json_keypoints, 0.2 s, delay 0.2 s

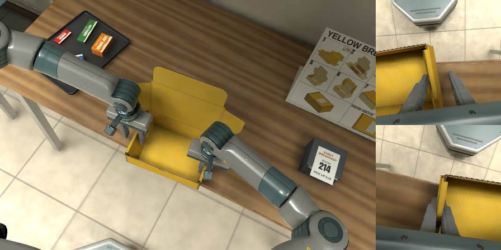R 557 -147 800, 0 0 -100, -10 100 0, 9. L 545 107 827, 1 -5 -100, -8 100 -5, 49. Base. Camera 165 -173 1861, 43 12 -89, 43 -90 9
{"right": {"points": [557.4, -146.8, 920.1, 558.2, -160.9, 800.1, 555.4, -132.3, 800.2]}, "left": {"points": [543.8, 112.5, 947.1, 542.0, 141.3, 825.5, 547.2, 72.3, 828.9]}, "base": [0.0, 0.0, 0.000]}

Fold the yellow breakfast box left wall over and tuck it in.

{"right": {"points": [556.8, -149.4, 916.3, 557.9, -159.5, 796.3, 555.9, -139.6, 796.3]}, "left": {"points": [544.0, 120.2, 925.7, 541.1, 152.5, 805.6, 546.7, 87.0, 805.8]}}
